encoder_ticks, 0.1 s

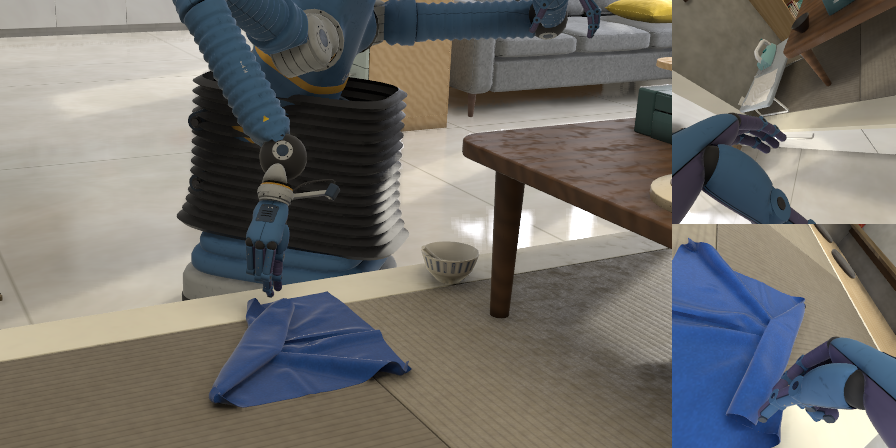R joints 52 123 -71 105 66 -38 105, 345 -962 59, 0 6 -100, 4 -100 -6, 5, tips 17 27 144, 15 60 142, 6 34 81, -9 31 71. L joints 121 22 -58 114 63 -116 76, 703 -27 427, 0 0 -100, -100 0 0, 116, tips 15 27 139, 23 -111 142, 6 -111 142, -10 -112 137. Torso joints 9. Camera 992 -2520 749, -31 90 -32, 94 33 2
2635,3450,1235,3244,2798,1612,3242,5,17,27,144,15,60,142,6,34,81,-9,31,71,3423,2293,1384,3340,2760,732,2914,116,15,27,139,23,-111,142,6,-111,142,-10,-112,137,9

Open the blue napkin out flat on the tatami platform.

2635,3448,1234,3242,2797,1613,3242,4,16,23,143,15,59,142,6,35,82,-9,32,71,3423,2293,1384,3339,2759,732,2914,116,15,27,139,23,-111,142,6,-111,142,-10,-112,137,9
